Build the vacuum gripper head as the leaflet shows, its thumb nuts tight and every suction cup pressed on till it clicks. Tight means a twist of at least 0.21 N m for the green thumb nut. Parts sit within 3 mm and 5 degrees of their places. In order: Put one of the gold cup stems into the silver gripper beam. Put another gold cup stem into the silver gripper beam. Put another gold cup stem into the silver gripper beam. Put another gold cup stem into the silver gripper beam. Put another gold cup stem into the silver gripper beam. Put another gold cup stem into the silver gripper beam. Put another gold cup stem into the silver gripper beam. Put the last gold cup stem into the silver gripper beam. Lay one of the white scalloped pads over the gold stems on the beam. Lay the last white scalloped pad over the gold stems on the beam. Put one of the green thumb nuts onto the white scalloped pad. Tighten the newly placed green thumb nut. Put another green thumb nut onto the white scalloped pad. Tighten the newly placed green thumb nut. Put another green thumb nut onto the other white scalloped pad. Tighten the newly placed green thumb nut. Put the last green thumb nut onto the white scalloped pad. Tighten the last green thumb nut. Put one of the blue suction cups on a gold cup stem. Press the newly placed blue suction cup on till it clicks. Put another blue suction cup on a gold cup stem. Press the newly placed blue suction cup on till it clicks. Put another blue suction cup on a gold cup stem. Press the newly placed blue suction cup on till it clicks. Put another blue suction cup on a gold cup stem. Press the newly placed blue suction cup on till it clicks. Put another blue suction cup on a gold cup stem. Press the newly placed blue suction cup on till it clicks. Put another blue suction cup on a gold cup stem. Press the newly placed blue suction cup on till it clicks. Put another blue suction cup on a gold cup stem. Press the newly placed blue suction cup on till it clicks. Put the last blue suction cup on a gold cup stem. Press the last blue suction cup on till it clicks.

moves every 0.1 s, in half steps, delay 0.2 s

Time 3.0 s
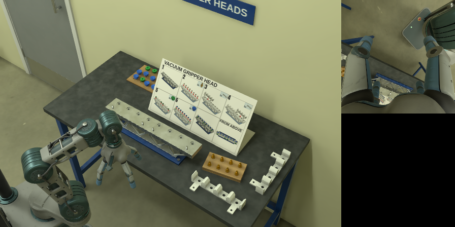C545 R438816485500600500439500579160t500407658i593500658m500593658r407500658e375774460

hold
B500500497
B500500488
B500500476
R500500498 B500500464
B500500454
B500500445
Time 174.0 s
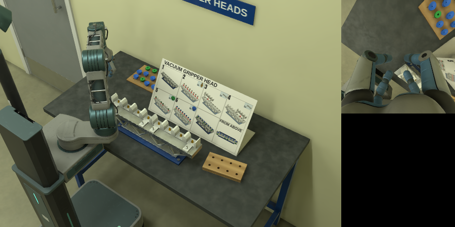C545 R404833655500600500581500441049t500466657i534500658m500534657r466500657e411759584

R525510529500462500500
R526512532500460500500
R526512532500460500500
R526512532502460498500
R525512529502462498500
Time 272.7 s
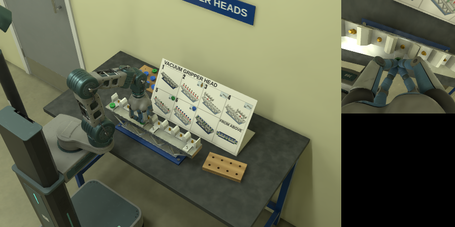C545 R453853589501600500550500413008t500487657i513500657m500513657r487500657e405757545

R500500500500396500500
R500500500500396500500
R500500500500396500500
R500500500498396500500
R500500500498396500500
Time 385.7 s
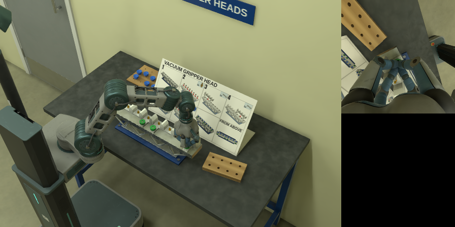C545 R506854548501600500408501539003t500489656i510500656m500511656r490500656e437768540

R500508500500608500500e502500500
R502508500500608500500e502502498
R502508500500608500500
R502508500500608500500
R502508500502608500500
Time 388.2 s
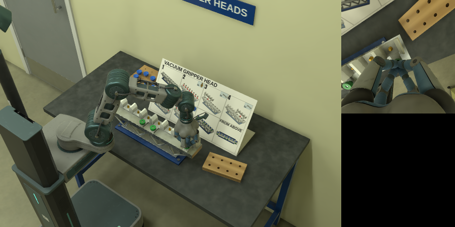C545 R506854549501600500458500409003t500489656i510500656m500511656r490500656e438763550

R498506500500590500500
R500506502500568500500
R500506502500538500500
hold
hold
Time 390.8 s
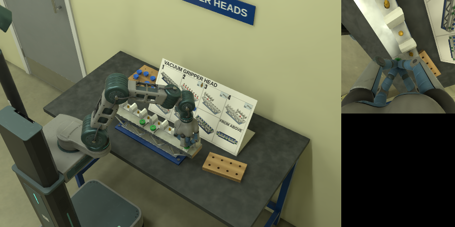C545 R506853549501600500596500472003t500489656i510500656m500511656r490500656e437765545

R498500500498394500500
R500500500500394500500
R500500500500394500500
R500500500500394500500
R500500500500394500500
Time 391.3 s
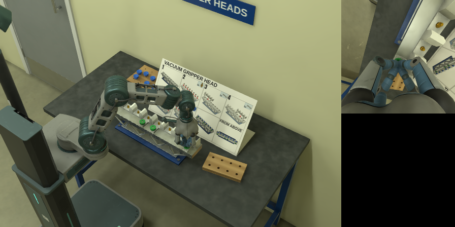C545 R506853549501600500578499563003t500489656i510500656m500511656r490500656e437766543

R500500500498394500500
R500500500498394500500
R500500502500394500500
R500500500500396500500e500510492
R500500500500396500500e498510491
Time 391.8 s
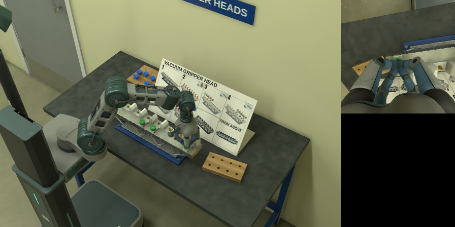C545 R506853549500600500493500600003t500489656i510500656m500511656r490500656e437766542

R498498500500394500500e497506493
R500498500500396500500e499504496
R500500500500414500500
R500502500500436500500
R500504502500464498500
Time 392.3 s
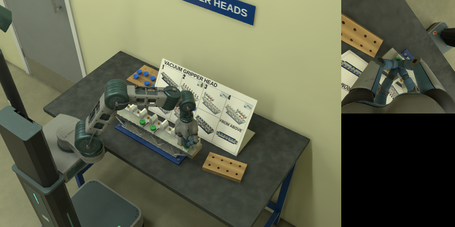C545 R506853549500600500415500552003t500489656i510500656m500511656r490500656e437768540

R502508500500486498500
R500510500
R500510500500504500500
R500508500500524500500
R500508500500550502500
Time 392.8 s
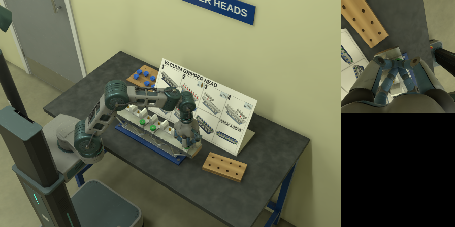C545 R506854549501600500403500523003t500489656i510500656m500511656r490500656e437769540

R500508500500576502500
R500508500500596500500r508500496
R500508500500606500500
R500508500500608500500e502500500
R500508500500608502500
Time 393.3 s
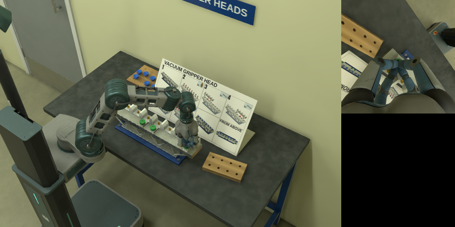C545 R506854548500600500426500567003t500489656i510500656m500511656r490500656e437768541

R500508500500608500500
R500508502500608500500
R502508502500608500500
R502508502500608500500
R502508500500608500500
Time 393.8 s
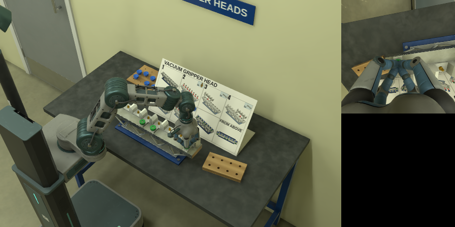C545 R506854548501600500512500599003t500489656i510500656m500511656r490500656e437767541

R502508500500608500500e504500503
R502508500502608500500
R502508498502608500500
R502508498500608500500
R502508500500608500500
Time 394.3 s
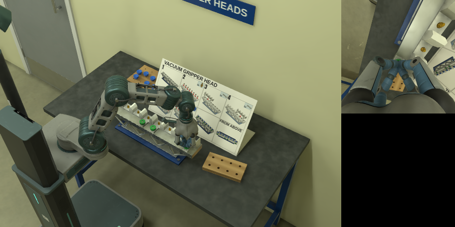C545 R505854549500600500588500547003t500489656i510500656m500511656r490500656e438766543

R502508500500608500500
R502508500500608500500
R502508500500608500500e503500505
R500508498500610500500
R500508498500608500500
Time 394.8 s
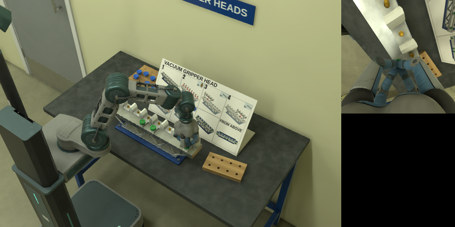C545 R506854549501600500589500455003t500489656i510500656m500511656r490500656e438764546

R500508498500608500500
R500506500500608500500
R500506500500608500500
R500506500500608500500e503500507
R500506500500608500500
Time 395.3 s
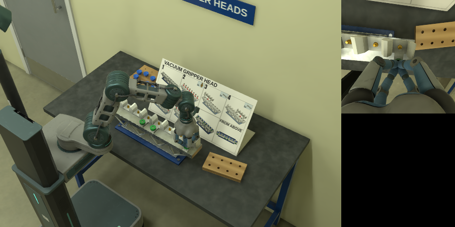C545 R506854549501600500523500403003t500489656i510500656m500511656r490500656e438763548

R500506498502608500500
R500506500502610500500
R498506500500606500500
R498506502500588502500
R498506502500566502500
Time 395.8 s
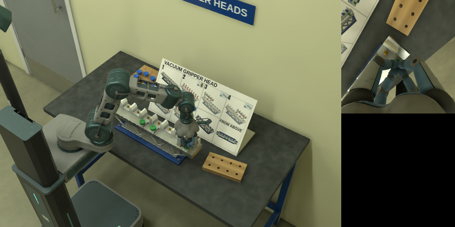C545 R506855548501600500427501432003t500489656i510500656m500511656r490500656e439763550

R498506502500538500500
R498506502500516500500
hold
R500506502
hold
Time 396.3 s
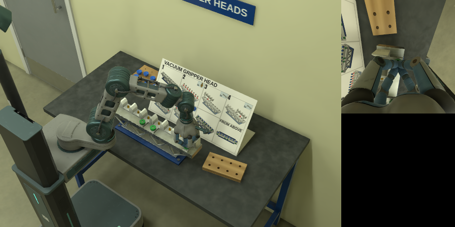C545 R506855548501600500403501475003t500489656i510500656m500511656r490500656e439763553

R500502502
R500494502
R500490502500488500500
R498492500500466500500r507500496e496500489
R498498500500438500500e499502484
R500502500500414500500
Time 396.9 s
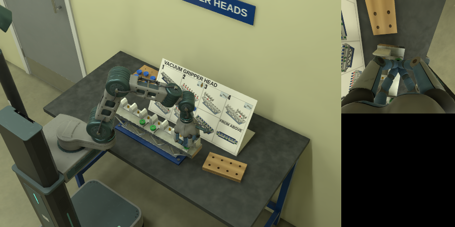C545 R506853549500600500404500473003t500489656i510500656m500511656r490500656e438762553

R502502500500400500500
R500500500500394500500
R500498498500394500500
R500498500500394500500
R500500500500394500500
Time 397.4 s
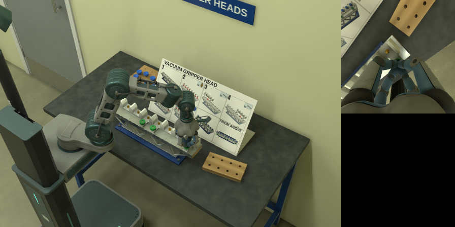C545 R506853549500600500449500414003t500489656i510500656m500511656r490500656e438763550

R498502500500394500500e499506484
R498500500500396500500e499506484
R500500500500396500500e501506486
R500500502500394500500
R500500500500394500500
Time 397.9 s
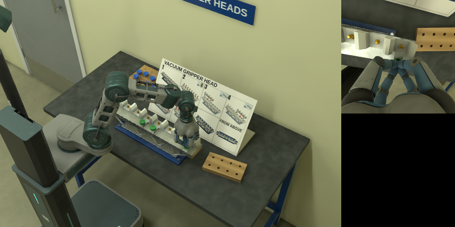C545 R506853548501600500541500409003t500489656i510500656m500511656r490500656e438764547

R500500500500394500500
R500500500500394500500
R500500500500394500500
R500500500498394500500
R500500502498394500500
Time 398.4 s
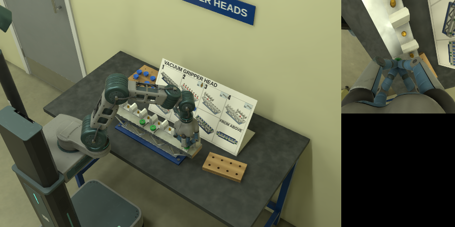C545 R506853549501600500598500482003t500489656i510500656m500511656r490500656e437765544

R500500500500394500500e500508488
R500500500500394502500e500510488
R500500498500396500500
R500500502500394500500
R500500500500394500500
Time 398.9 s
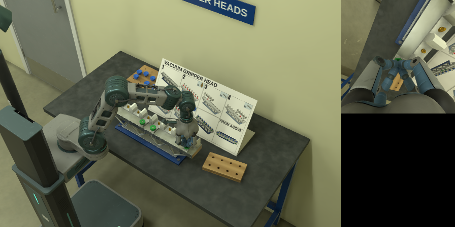C545 R506853548500600500571500570003t500489656i510500656m500511656r490500656e437766542

R500500500498394500500
R500500500498394500500
R500500500500394500500
R500500500500394500500
R500500500500396500500
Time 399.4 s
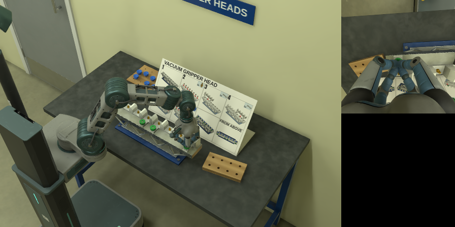C545 R506853549500600500483500599003t500489656i510500656m500511656r490500656e437767541

R498500502500396500500e498508491
R498500500500404500500
R500500498500422500500
R502502502500450500500
R500506502500478500500
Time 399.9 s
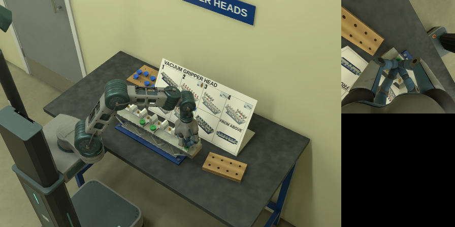C545 R506853548500600500411500545003t500489656i510500656m500511656r490500656e437768540

R498508500500494498500
R500510498
R500508500500514500500
R502508500500536500500
R502508500500562500500
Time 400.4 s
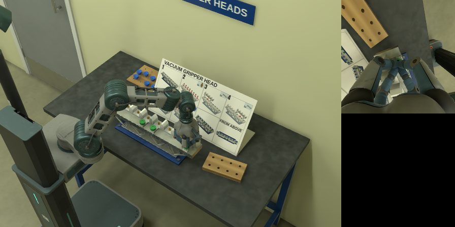C545 R506854549501600500403501523003t500489656i510500656m500511656r490500656e437769540

R502508500500588500500
R502508502500602500500
R502508502500606500500r508500496e502502500
R502508502500608500500
R502508500502608500500
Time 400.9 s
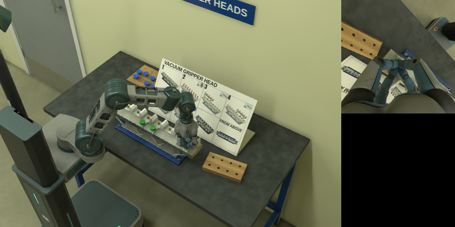C545 R506855548500600500433500574003t500489656i510500656m500511656r490500656e437768541

R502508500500608500500
R502508500500608500500
R502508500500608500500
R502508500500608500500
R502508500500608500500
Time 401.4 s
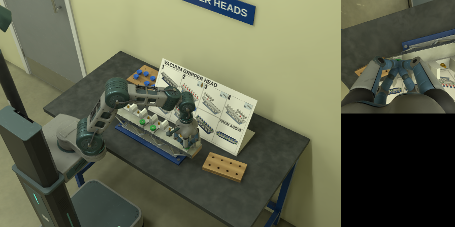C545 R506855549500600500522500598003t500489656i510500656m500511656r490500656e438767541

R502508500500608500500
R502508500500608500500e504502503
R502508500500608500500
R502508500500608500500
R502508498500608500500
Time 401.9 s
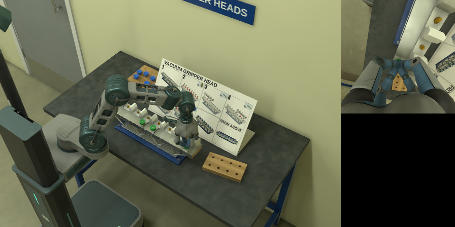C545 R506855549500600500592500538003t500489656i510500656m500511656r490500656e438766543

R502508498500608500500
R500508498500608500500
R500508498500608500500
R500508498500610500500e501498504
R500508498500610500500e502500502
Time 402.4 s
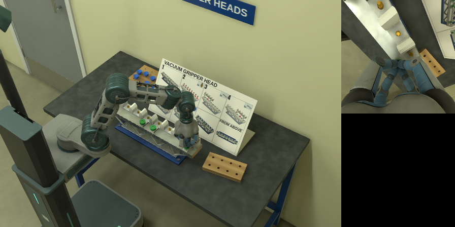C545 R506855549500600500584500446003t500489656i510500656m500511656r490500656e438765546

R500508498500608500500
R500508500500608500500
R500508500500608500500
R498508498500608500500
R498508498500608500500
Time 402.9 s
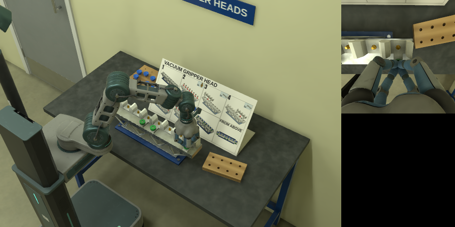C545 R506855549501600500504500400003t500489656i510500656m500511656r490500656e438764547

R498508500500608500500
R498508500500608502500e505500507
R500508500502598502500
R498508500502580500500
R498508500500554500500
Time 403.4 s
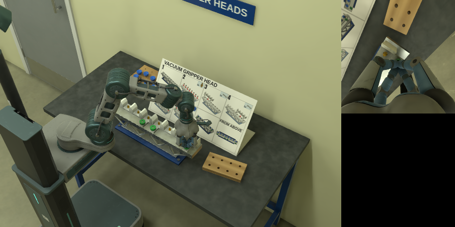C545 R506855549501600500420500439003t500489656i510500656m500511656r490500656e439763551

hold
hold
R500506502500502502500
hold
hold
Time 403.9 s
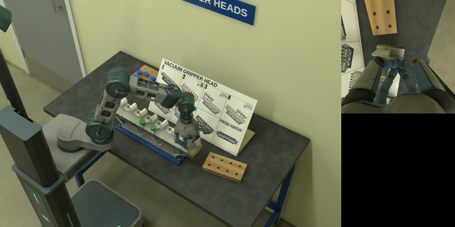C545 R506855548501600500403501475003t500489656i510500656m500511656r490500656e439763552

R498498502
R498492502500496500500
R500492500500478500500
R500496500500454500500r507500496
R500500500500426500500
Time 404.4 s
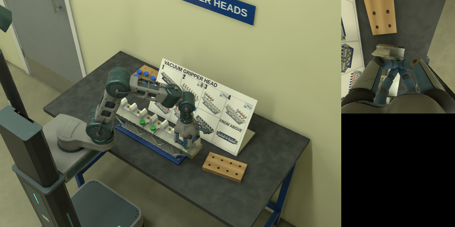C545 R506854549500600500403500475003t500489656i510500656m500511656r490500656e439763552

R500500500500404500500
R500498500500396500500
R500500500500394500500e497504483
R500500500500394500500e498504481
R500500500500394500500e499504485
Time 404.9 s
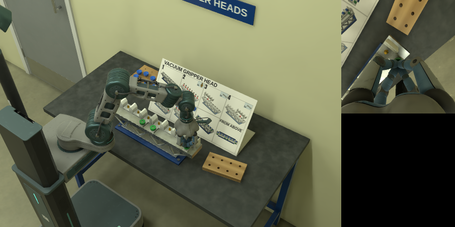C545 R506854549500600500441500419003t500489656i510500656m500511656r490500656e438763550

R500500502500394500500
R500500500500394500500
R500500498502394500500
R500500500500394500500
R500500500500394500500
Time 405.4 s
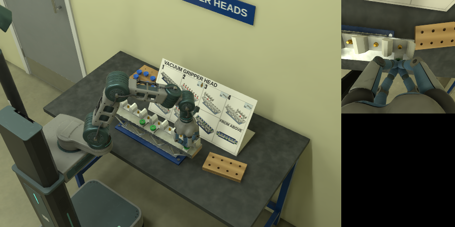C545 R506854549501600499533499405003t500489656i510500656m500511656r490500656e438764547

R500500500500394500500
R500500498500396502500e500508488
R500500500500396502500e500508488
R498500502500394500500e498506489
R498500502500394500500
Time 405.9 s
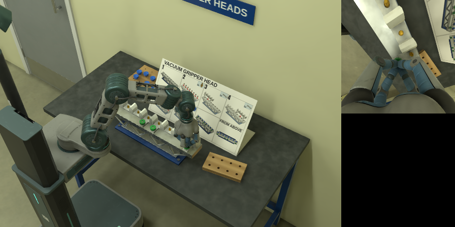C545 R506854549500600500596500473003t500489656i510500656m500511656r490500656e438765544

R500500500500394500500
R502500500500394500500
R500500500500394500500
R498500500500394500500
R500500500500394500500
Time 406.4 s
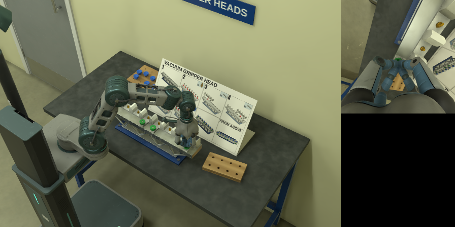C545 R506854549500600500578500563003t500489656i510500656m500511656r490500656e438766543

R502500500500394500500
R500500500498396500500e498508491
R500500500500396498500
R498500500500394498500
R500500500500394500500
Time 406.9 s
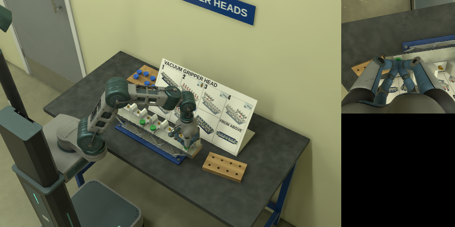C545 R506854549500600500493500600003t500489656i510500656m500511656r490500656e437767541

R500500502500394500500
R500500500500398500500
R500500500500414500500
R500500500500434500500
R500504500500462500500
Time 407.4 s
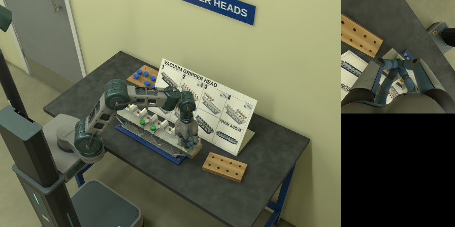C545 R506854548500600500415500552003t500489656i510500656m500511656r490500656e437768540

R498508500
R500510500
R500510500500506500500
R500510500500524500500
R500510500500548500500
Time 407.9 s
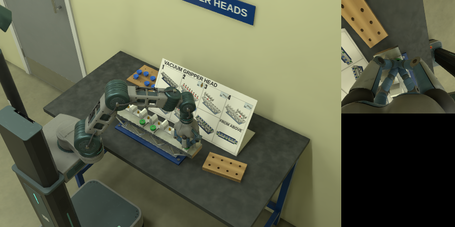C545 R506855549500600500403500523003t500489656i510500656m500511656r490500656e437769540

R500508500500576500500e500504500
R502508500500596500500e500504500
R502508500500606500500r508500496
R502508500500608500500
R502508500500608500500
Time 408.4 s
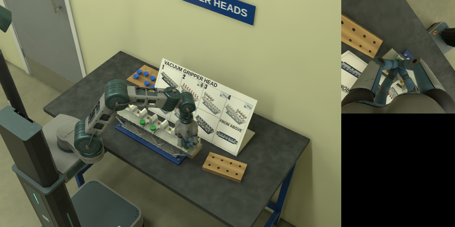C545 R506855549500600500426500567003t500489656i510500656m500511656r490500656e437769540

R502508500500608500500
R502508500500610500500
R502508498500610500500
R500508498500608500500e504500501
R500508500500608500500e504502501
